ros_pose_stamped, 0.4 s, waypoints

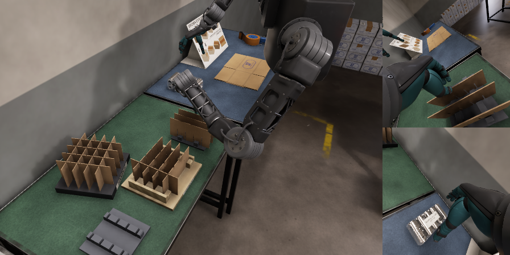R 374 -390 1047, 0 0 -100, 100 0 0, 96, tips 15 -12 123, 21 106 124, 4 106 125, -13 107 122. L 333 -21 937, 0 0 -100, 42 91 0, 14, tips 15 -32 125, 24 -61 126, 7 -61 126, -10 -40 66. Camera 353 1003 1678, 0 -77 -64, -100 -3 3
right_pose: {position: {x: 0.3741, y: -0.3900, z: 1.0474}, orientation: {x: 0.707, y: 0.707, z: 0.000, w: 0.000}}
right_gripper: {position: 0.0960}
right_thumb: {thumb_x: 0.0149, thumb_y: -0.0119, thumb_z: 0.1231}
right_index: {index_x: 0.0211, index_y: 0.1056, index_z: 0.1242}
right_middle: {middle_x: 0.0039, middle_y: 0.1062, middle_z: 0.1253}
right_ring: {ring_x: -0.0126, ring_y: 0.1067, ring_z: 0.1216}
left_pose: {position: {x: 0.3326, y: -0.0210, z: 0.9369}, orientation: {x: 0.214, y: 0.977, z: -0.002, w: 0.001}}
left_gripper: {position: 0.0138}
left_thumb: {thumb_x: 0.0148, thumb_y: -0.0324, thumb_z: 0.1246}
left_index: {index_x: 0.0237, index_y: -0.0610, index_z: 0.1256}
left_middle: {middle_x: 0.0066, middle_y: -0.0614, middle_z: 0.1255}
left_ring: {ring_x: -0.0099, ring_y: -0.0403, ring_z: 0.0658}

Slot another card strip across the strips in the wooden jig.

right_pose: {position: {x: 0.3743, y: -0.3898, z: 1.0475}, orientation: {x: 0.707, y: 0.708, z: 0.000, w: 0.000}}
left_pose: {position: {x: 0.3313, y: -0.0201, z: 0.9120}, orientation: {x: 0.214, y: 0.977, z: -0.002, w: 0.001}}
left_gripper: {position: 0.0110}
left_thumb: {thumb_x: 0.0148, thumb_y: -0.0355, thumb_z: 0.1246}
left_index: {index_x: 0.0236, index_y: -0.0580, index_z: 0.1256}
left_middle: {middle_x: 0.0065, middle_y: -0.0585, middle_z: 0.1255}
left_ring: {ring_x: -0.0099, ring_y: -0.0403, ring_z: 0.0655}
